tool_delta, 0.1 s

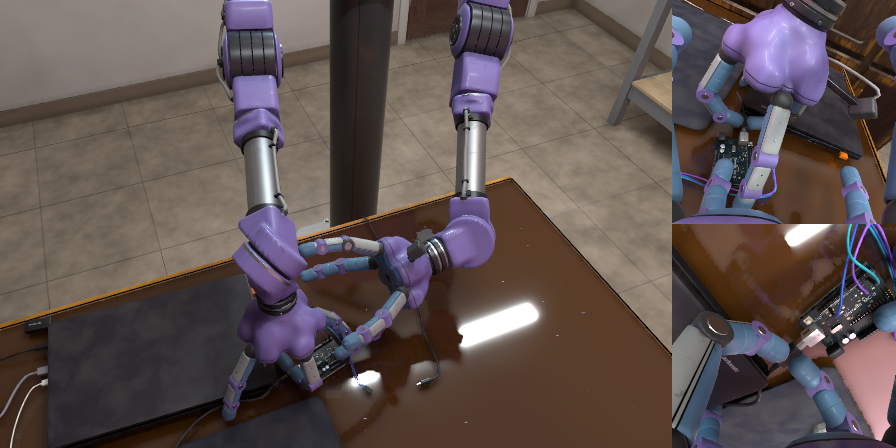R -71 893 499, 6 99 -9, 61 -11 -78, 5, tips 0 -8 162, 119 4 175, 2 17 161, -120 0 175. L -7 789 562, -90 15 -41, -28 -91 30, 189, tips 0 110 179, 110 0 179, 1 -98 183, -110 0 179. Camera 904, 0 73 69, 100 -1 0

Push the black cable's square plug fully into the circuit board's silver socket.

R501498508500499498495t500515486i496496502m498476481r503501502 L492489498501499497507t500500500m491450471
